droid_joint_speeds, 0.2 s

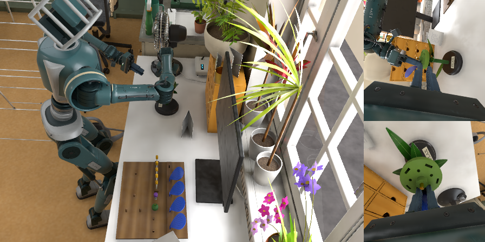R joints 81 15 -88 82 -105 75 -154, 528 16 927, 20 18 -96, -67 74 0, 13. L joints 26 69 -60 128 -151 2 -64, 401 109 946, 55 -80 -24, -14 20 -97, 11. Torso joints 406. Base. Camera -127 -1315 2111, 35 61 -71, 89 -44 6

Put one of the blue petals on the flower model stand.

[0.02, 0.02, 0.02, 0.02, 0.02, 0.02, 0.00, 0.92, -0.01, 0.00, 0.01, 0.01, 0.00, 0.01, 0.00, 0.90, 0.000, 0.000, 0.000, 0.00]
